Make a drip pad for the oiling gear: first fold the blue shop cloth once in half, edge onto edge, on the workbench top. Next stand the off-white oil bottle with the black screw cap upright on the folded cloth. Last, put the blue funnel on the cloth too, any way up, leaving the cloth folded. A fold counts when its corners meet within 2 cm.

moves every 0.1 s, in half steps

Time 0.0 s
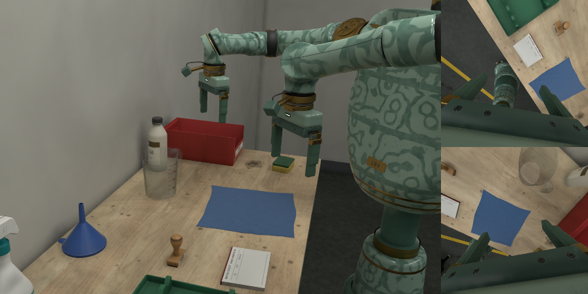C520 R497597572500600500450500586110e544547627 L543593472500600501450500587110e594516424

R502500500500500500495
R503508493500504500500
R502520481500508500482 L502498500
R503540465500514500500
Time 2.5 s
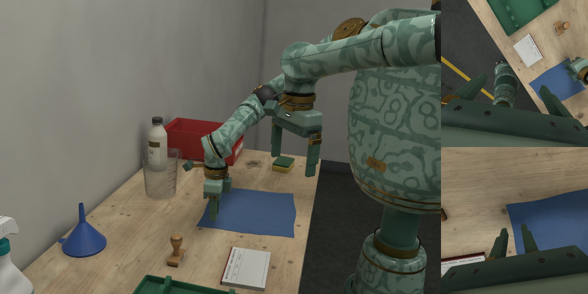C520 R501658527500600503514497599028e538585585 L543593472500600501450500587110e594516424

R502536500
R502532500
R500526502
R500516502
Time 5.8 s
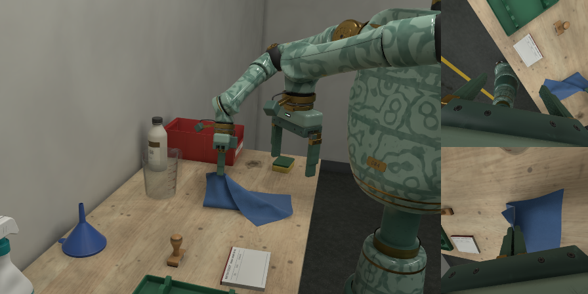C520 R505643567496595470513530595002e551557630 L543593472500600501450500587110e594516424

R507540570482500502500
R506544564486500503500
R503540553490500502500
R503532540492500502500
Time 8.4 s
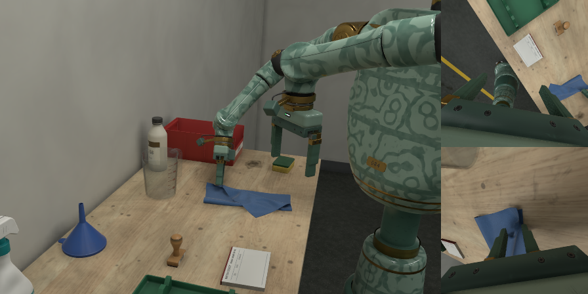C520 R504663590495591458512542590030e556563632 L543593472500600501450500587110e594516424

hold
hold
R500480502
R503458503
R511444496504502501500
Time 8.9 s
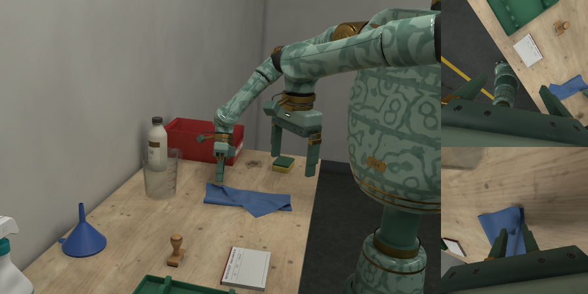C520 R504659590494591458512542590030e556559633 L543593472500600501450500587110e594516424

R522446479508502498500
R537464451514502497500
R546484429520502496500
R550496418522502495500
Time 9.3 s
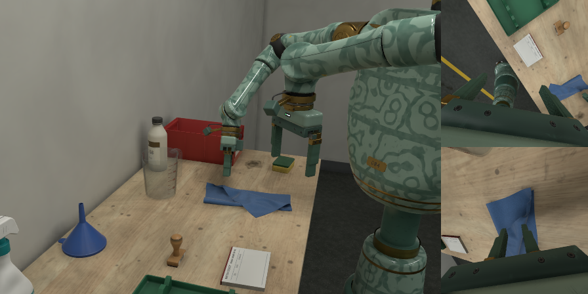C520 R511652581495595468514533593030e554551635 L543593472500600500450500587110e594516424

R548498418522504495500
R548498420522504497500
R548500420524504497500
R550500420523504495500
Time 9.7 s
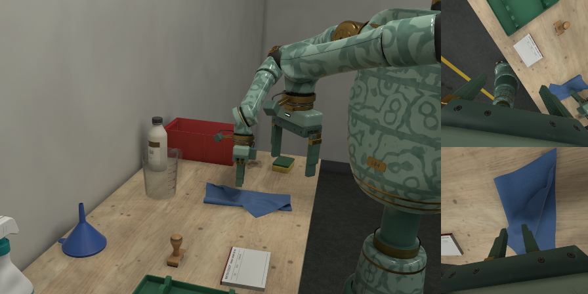C520 R522651564497599484517516597030e553562630 L543593472500600500450500587110e594516424

R548500420523504495497
R547508424523504495497
R541516434522504497500
R529526455514502499500
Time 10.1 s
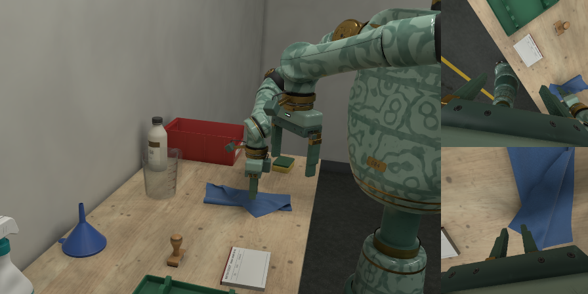C520 R530652550500600498519502598027e550579616 L543593472500600500450500587110e594516424

R517530476
R508520490
hold
R500500502
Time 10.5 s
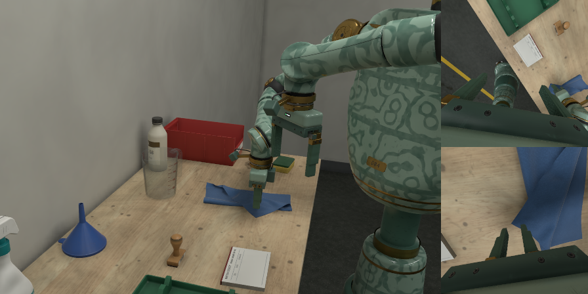C520 R533657545500600503520497598027e550584611 L543593472500600500450500587110e594516424

hold
R500502500
R498516500
R498530498
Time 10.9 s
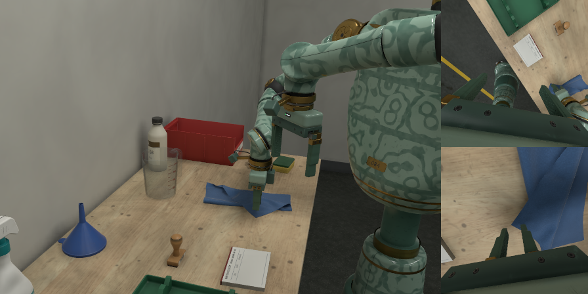C520 R533660545500600503520497598027e550584611 L543593472500600501450500587110e594516424

R498536498
R500536498
R500534500
R502528500
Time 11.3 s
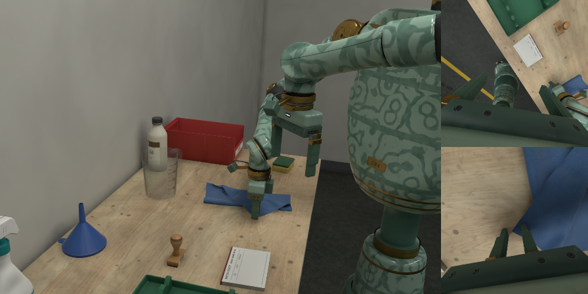C520 R533667544500600503520497598027e552587609 L543593472500600501450500587110e594516424

R500514500
hold
hold
R500508500500500500473
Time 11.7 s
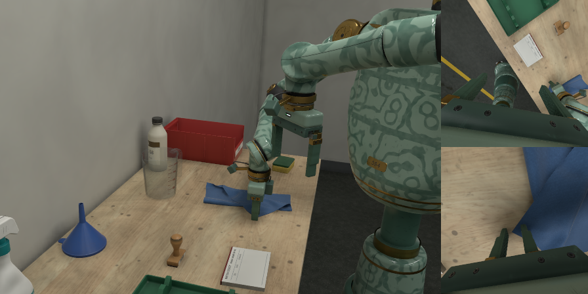C520 R533667544500600503520497598027e552588608 L543593472500600501450500587110e594516424

hold
R502508500
hold
hold
hold
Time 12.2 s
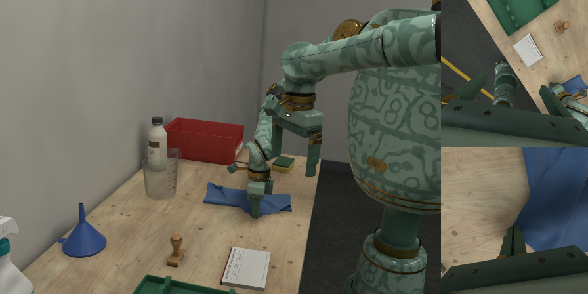C520 R533667544500600503520497598002e552588608 L543593472500600501450500587110e594516424

Re518516498
Re540534495
Re554544492
Re561548487
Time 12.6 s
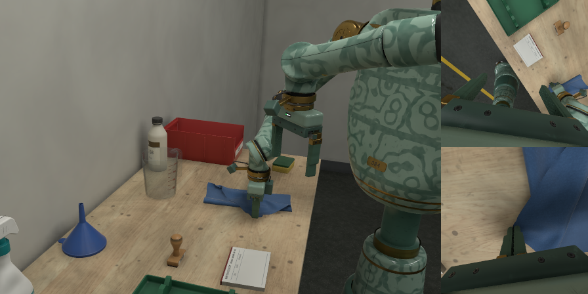C520 R533667544500600503520497598002e558593608 L543593472500600501450500587110e594516424

Re565548480
Re568548473
R502510500500500500500e569548467
Re571546460
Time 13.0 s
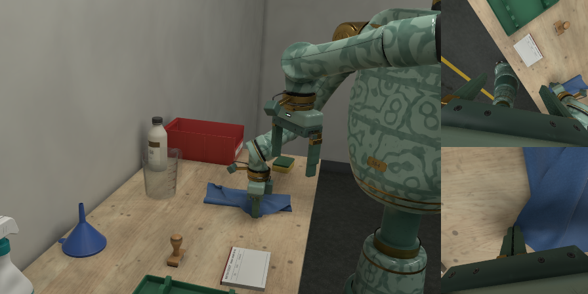C520 R533667544500600503519497598002e571602603 L543593472500600501450500587110e594516424

Re571542452
Re570538444
R502506502e565532443
R506492509498502500500e550518467
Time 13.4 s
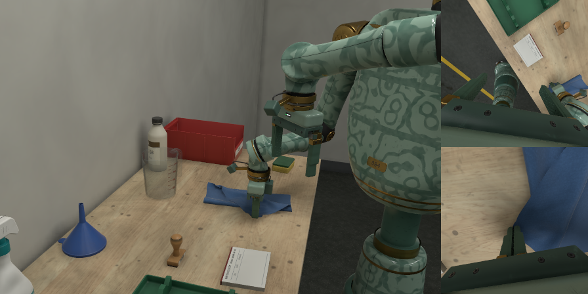C520 R533667544501600502520498598002e585610592 L543593472500600501450500587110e594516424

R508472517496506501500
R508452529492510502500
R514444538488512501500
R518442545484516499500
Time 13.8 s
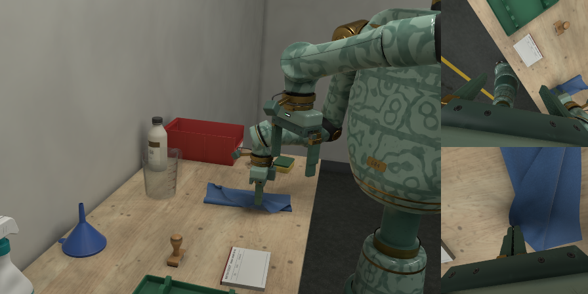C520 R535657551499600495527505596002e592610596 L543593472500600501450500587110e594516424

R520442553482520500500
R524450562480522500500
R528462565478522501500
R535480566476524501500
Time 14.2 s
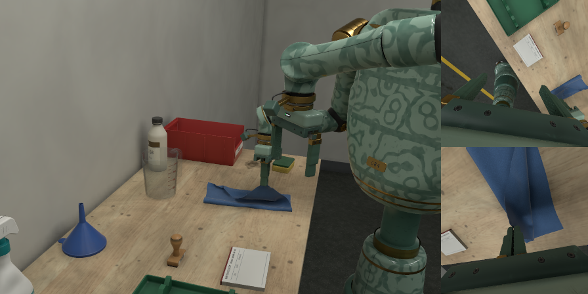C520 R540648564497598480542520589002e603605607 L543593472500600501450500587110e594516424

R538496563474524502500
R544512560474524502500e600472501
R549522557478524503500
R552530552482522502500
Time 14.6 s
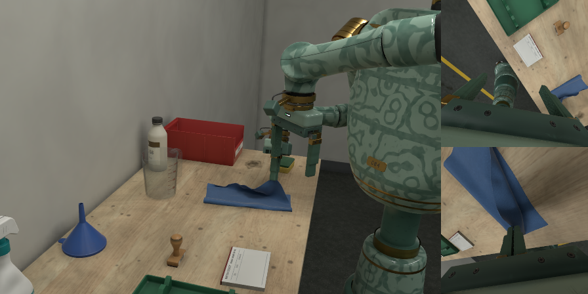C520 R550651576491593464556535575002e624598609 L543593472500600501450500587110e594516424

R552532544482520502500
R546528533486516501500e558482473
R536522523490510500500
R521512510
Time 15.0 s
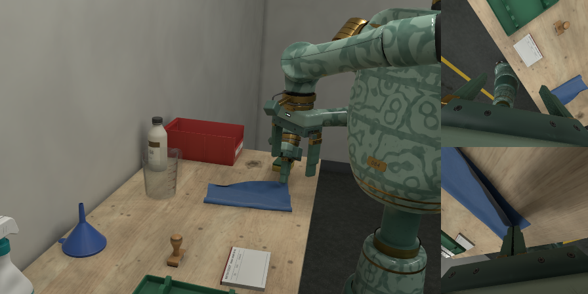C520 R558656583486589456563542566002e636594604 L543593472500600501450500587110e594516424

R507504503498502500500
hold
hold
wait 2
R506514499
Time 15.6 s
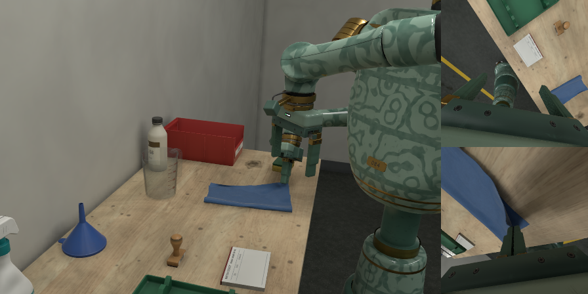C520 R559656583486589456563542565002e637594604 L543593472500600501450500587110e594516424

R514526499
R516530499
R514526499
R508516498
